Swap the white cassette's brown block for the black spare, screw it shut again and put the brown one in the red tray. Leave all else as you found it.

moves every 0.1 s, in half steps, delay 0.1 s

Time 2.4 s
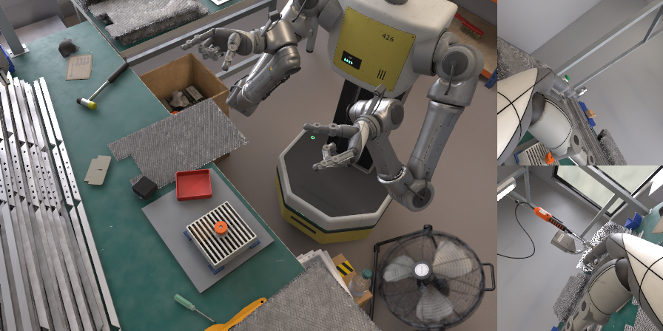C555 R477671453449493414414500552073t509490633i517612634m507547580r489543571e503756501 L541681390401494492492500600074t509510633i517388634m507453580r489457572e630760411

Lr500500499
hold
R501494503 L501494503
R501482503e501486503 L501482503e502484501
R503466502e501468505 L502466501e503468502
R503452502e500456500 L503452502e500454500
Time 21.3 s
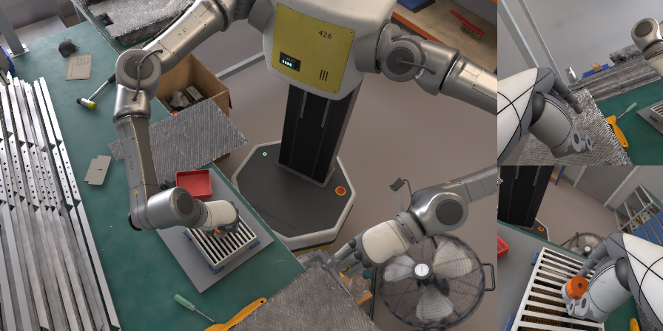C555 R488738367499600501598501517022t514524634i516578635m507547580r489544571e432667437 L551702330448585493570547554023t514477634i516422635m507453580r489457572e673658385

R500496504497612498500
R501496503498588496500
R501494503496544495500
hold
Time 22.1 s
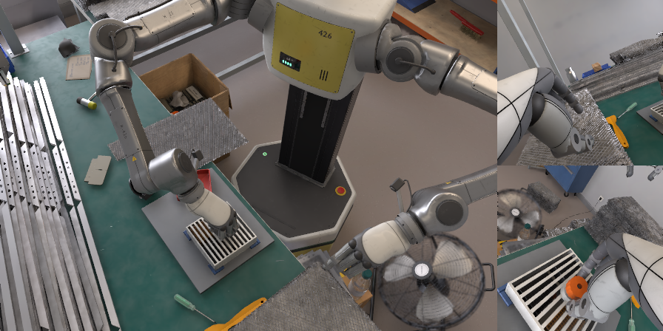C555 R488738367500600500586499449023t514523634i516578635m507547580r489544571e423659446 L551702330448585493570547554023t514477634i516422635m507453580r489457572e673658385

R501498503t501506500i500495500
Rt501506500
Rt501505500i500495500
Rt500502499i500498499
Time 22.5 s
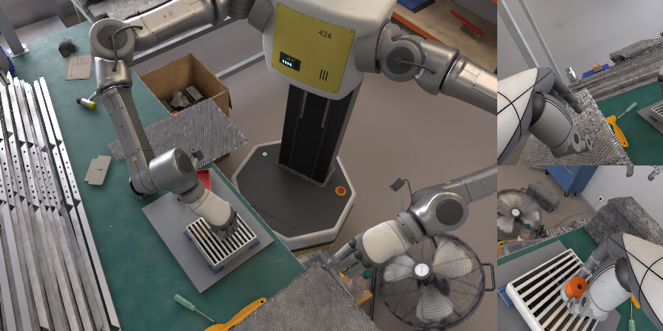C555 R488738367500600500586500449017t515528635i516575636m507547580r489544571e423659446 L551702330448585493570547554023t514477634i516422635m507453580r489457572e673658385

Rt501506498i501494498m500500499r500500499
Rt501511497i502490497m500500496r500500497
Rt501512497i502489498
R499498502500492500500t501512498m500500497r500500497
R499498502500454500500t501511498m500500497r500500497
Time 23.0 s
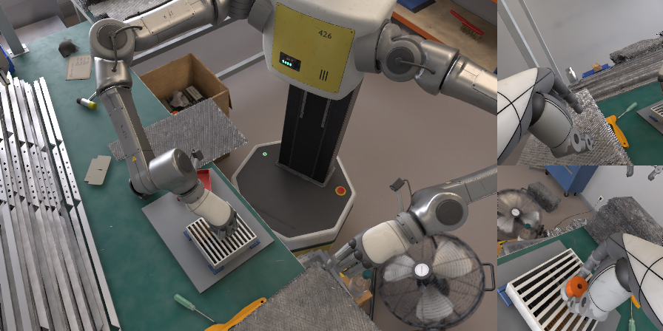C555 R488738367500600500586500450015t515529634i517574635m507547576r489544569e423659446 L551702330448585493570547554023t514477634i516422635m507453580r489457572e673658385

R501498503500412500500t501511498m500500497r500500497
R501498503500392500500t501511497m500500497r500500497
R501498503500386500500t501511497i501489497m500500497r500501497
R501498503500386500500t501510497m500500497r500501497
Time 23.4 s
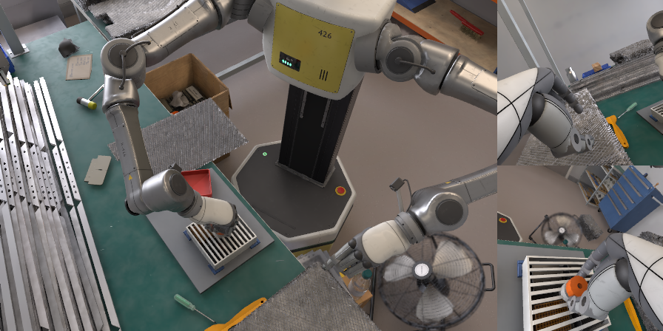C555 R488738367501600499600500510015t515529634i517574635m507547573r489544565e430667439 L551702330448585493570547554023t514477634i516422635m507453580r489457572e673658385

R501498503502386501500t501510497m500500497r500501497
R501498503501386503500t501510498m500501497
R501498503501384503500
R501498503501384503500t501510498r500502499
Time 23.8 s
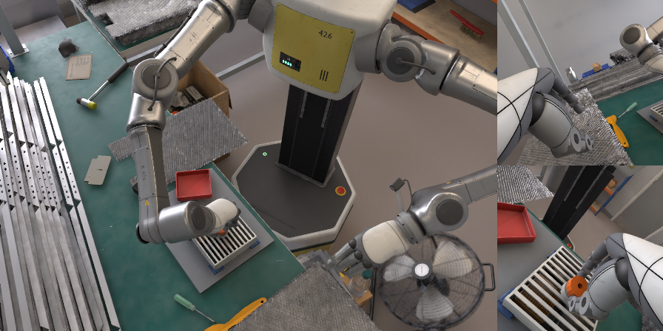C555 R488738367502600499559499580016t515529634i517574635m507548569r489545561e449669424 L551702330448585493570547554023t514477634i516422635m507453580r489457572e673658385

R500498504500386504500t501511498
R500496504500386504500
R498496503500384504500e551448481
R498498503501386503500
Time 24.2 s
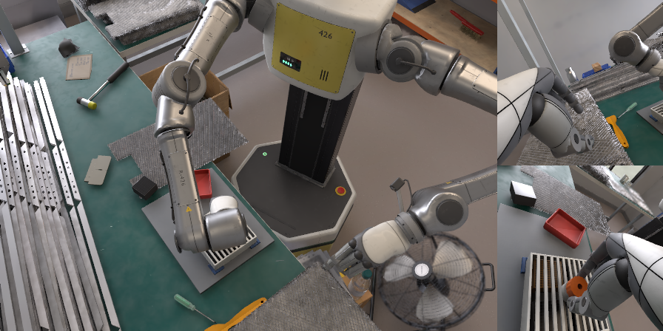C555 R488738367501600500469501595016t515529634i517573635m507548568r489547560e467660415 L551702330448585493570547554023t514477634i516422635m507453580r489457572e673658385

R498498503501386503500
R498498503499386502500
R498498503499388502500
R498498503499388502500
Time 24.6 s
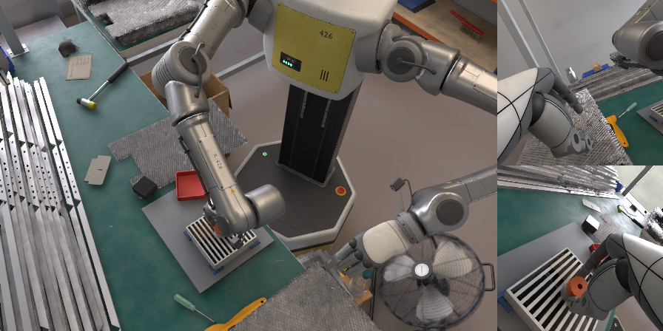C555 R488738367500600500409500541016t515528634i517573635m507548568r489547560e467647416 L551702330448585493570547554023t514477634i516422635m507453580r489457572e673658385

R497498501500388500500
R497498501500388500500
R498498503500396500500e466452526
R500498504500434500500
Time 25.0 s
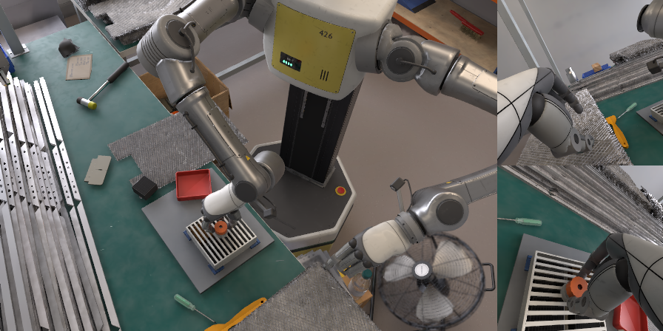C555 R488738367500600500408500461016t515528634i517572635m507548568r489547560e460635421 L551702330448585493570547554023t514477634i516422635m507453580r489457572e673658385

hold
R499498502t501512497i501491498
hold
hold
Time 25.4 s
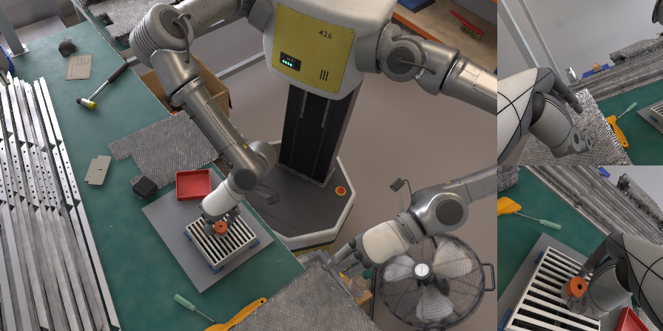C555 R488738367500600501412500452016t515528634i517573635m507548568r489547560e459633422 L551702330448585493570547554023t514477634i516422635m507453580r489457572e673658385

hold
R499498502498510499500t500506499i500495499
R499498502498524499500t500501500i499500500
R499498502500558500500t500499500i500501500
R499498502500592500500
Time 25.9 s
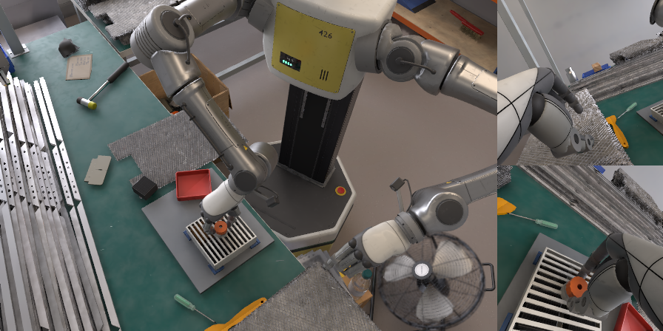C555 R488738367500600500407500464018t515527635i516574635m507548568r489547560e461635421 L551702330448585493570547554023t514477634i516422635m507453580r489457572e673658385

R501498503500608500500t500500499i501501500
R501500503502612501500t500499500i500502500
R501500503502612501500t500498500i500503500
R500498504500610500500i500502500
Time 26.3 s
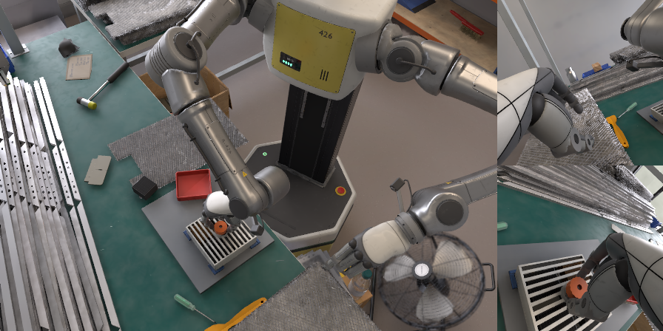C555 R488738367500600500408500540020t514525634i517575635m507548568r489547560e468648416 L551702330448585493570547554023t514477634i516422635m507453580r489457572e673658385

R500498504500610500500t500498500m500499502r500499502
R500500504500610500500m500499506r500497506
R500500504500612500500m500498508r500497507
R498500503500612500500m499499507r500498507
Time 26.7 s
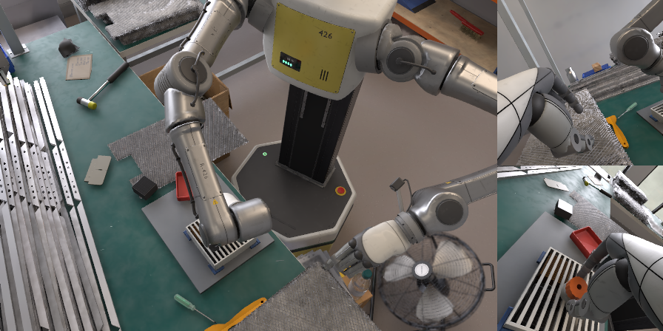C555 R488738367500600500466500594022t514523634i517577635m507547572r489545565e467660415 L551702330448585493570547554023t514477634i516422635m507453580r489457572e673658385

R498500503500612500500i499501500m499500505
R498500503498610499500m500501503r500500503
R498498503499610497500
R498498503499612497500m500501502e413516546
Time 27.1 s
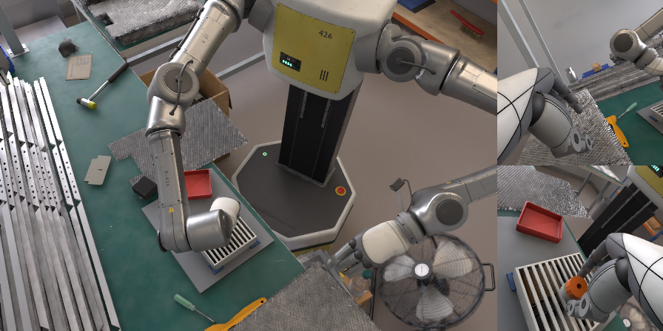C555 R488738367499600500545501589023t514523634i516578635m507547579r489543570e454668421 L551702330448585493570547554023t514477634i516422635m507453580r489457572e673658385

R498498503499612497500m500500501
R500498504498612499500
R500498504497612498500
R500496504498604496500
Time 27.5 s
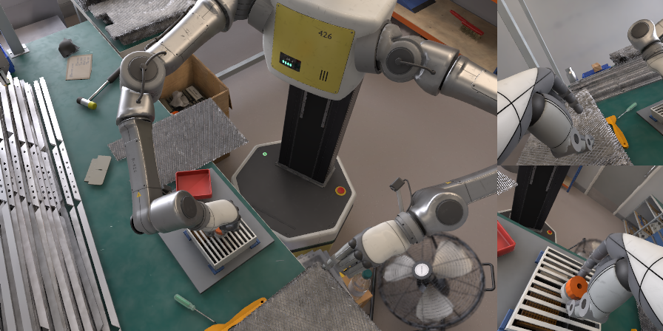C555 R488738367498600501593502538023t514523634i516578635m507547580r489544571e439668431 L551702330448585493570547554023t514477634i516422635m507453580r489457572e673658385

R500494504499566495500
R500496504498526496500
hold
hold
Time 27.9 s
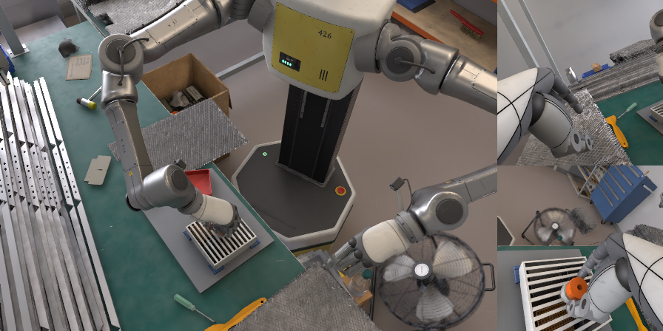C555 R488738367500600501599501489023t514523634i516578635m507547580r489544571e428665441 L551702330448585493570547554023t514477634i516422635m507453580r489457572e673658385

hold
hold
R498498503
hold
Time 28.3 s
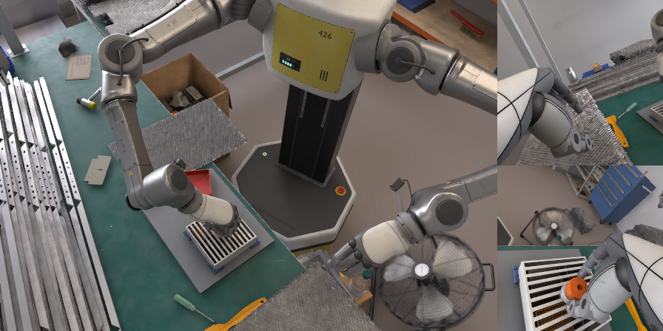C555 R488738367500600500599500488023t514523634i516578635m507547580r489544571e428666441 L551702330448585493570547554023t514477634i516422635m507453580r489457572e673658385

hold
Rt500502500
Rt501505500i500496500
Rt501505500
Rt501505500i500496500
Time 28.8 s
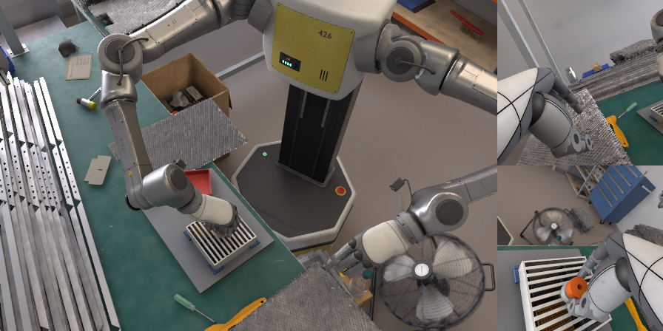C555 R488738367500600500599500488019t515526634i516576635m507547580r489544571e428666441 L551702330448585493570547554023t514477634i516422635m507453580r489457572e673658385

Rt500499500i500496500
Rt500499500i500496500
Rt500504499i500498500
Rt501509498i501494498m500500498r500500498
Rt501513497i502490497m500500496r500500497
Rt501512497r500500497
R498498503500492500500t500511498i501490498m500500497r500500497
